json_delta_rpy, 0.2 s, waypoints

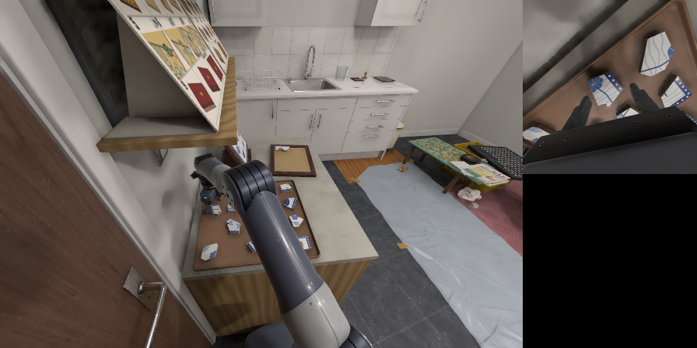R 604 292 857, 0 0 -100, 95 -31 0, 73. Base. Camera 27 146 1492, 77 -7 -63, -10 -100 0

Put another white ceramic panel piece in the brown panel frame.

{"arm": {"position": {"x": -1.2, "y": 0.2, "z": -4.2}}, "base": {"forward": 0.0, "left": 0.3, "turn_left": 0.0}}
